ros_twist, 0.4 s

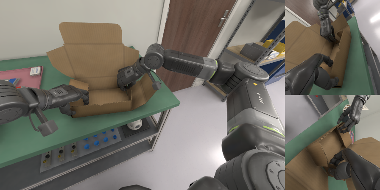R 530 -228 51, 38 -17 -91, 24 97 -8, 0, tips 15 40 124, 23 54 125, 6 52 125, -10 43 56, -22 42 50. L 498 -4 62, 24 -6 -97, -41 90 -15, 39, tips 16 -25 124, 24 -73 126, 7 -85 125, -10 -42 59, -23 -40 54. Base. Head -32 38. Camera 150 -47 442, 56 -41 -72, -52 -85 9

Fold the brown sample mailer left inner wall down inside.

right_twist: {linear: {x: 0.000, y: 0.000, z: 0.000}, angular: {x: 0.00, y: 0.00, z: 0.00}}
right_gripper: {position: 0.000}
right_thumb: {thumb_x: 0.000, thumb_y: 0.000, thumb_z: 0.000}
right_index: {index_x: 0.000, index_y: 0.000, index_z: 0.000}
right_middle: {middle_x: 0.000, middle_y: 0.000, middle_z: 0.000}
right_ring: {ring_x: 0.000, ring_y: 0.000, ring_z: 0.000}
right_little: {little_x: 0.000, little_y: 0.000, little_z: 0.000}
left_twist: {linear: {x: 0.025, y: 0.019, z: 0.002}, angular: {x: 0.05, y: -0.04, z: -0.42}}
left_gripper: {position: 0.059}
left_thumb: {thumb_x: -0.003, thumb_y: 0.032, thumb_z: 0.000}
left_index: {index_x: -0.001, index_y: -0.034, index_z: -0.001}
left_middle: {middle_x: 0.000, middle_y: -0.020, middle_z: 0.000}
left_ring: {ring_x: 0.000, ring_y: 0.004, ring_z: 0.009}
left_little: {little_x: 0.003, little_y: 0.000, little_z: 0.004}
cmd_vel: {linear: {x: 0.000, y: 0.000}, angular: {z: 0.000}}
head: {pan: 0.00, tilt: 0.00}
